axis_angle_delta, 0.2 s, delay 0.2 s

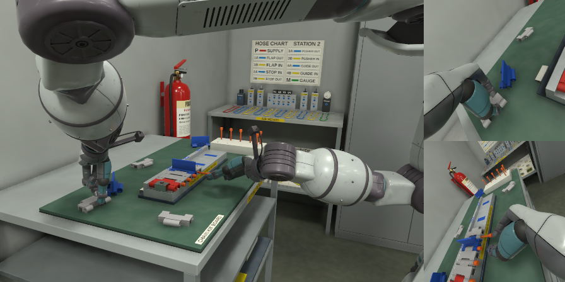R 539 101 62, 79 44 -42, 37 -90 -24, 12, tips 21 35 153, 23 80 154, 9 54 93. L 699 407 34, 0 1 -100, -99 13 0, 11, tips 21 -35 153, 23 -78 155, 8 -54 93. Base. Camera -131 793 424, 68 -69 -25, -71 -71 2

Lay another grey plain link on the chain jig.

right position: 3.0 1.2 0.1; rotation: 0.36 -0.41 0.84 0.3; gripper: 1.2; thumb: 0.0 0.0 0.0; index: 0.0 0.2 0.1; middle: 0.0 0.0 0.0
left position: 0.0 0.0 0.7; rotation: -0.99 0.10 -0.02 0.3; gripper: 0.0; thumb: 0.0 -0.4 -0.1; index: 0.1 0.4 -0.1; middle: 0.0 0.0 -0.6
base: 0.0 0.0 0.0
